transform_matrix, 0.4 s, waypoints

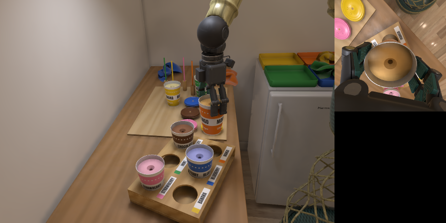R 601 135 1046, 0 0 -100, -47 88 0, 85. Camera 555 854 1438, 23 -84 -49, -97 -22 -8
matrix: -0.882 -0.472 -0.002 0.601 -0.472 0.882 -0.001 0.135 0.002 0.000 -1.000 1.046; gripper: 0.085

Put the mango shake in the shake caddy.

matrix: -0.875 -0.484 -0.004 0.601 -0.484 0.875 0.002 0.134 0.002 0.004 -1.000 1.031; gripper: 0.079
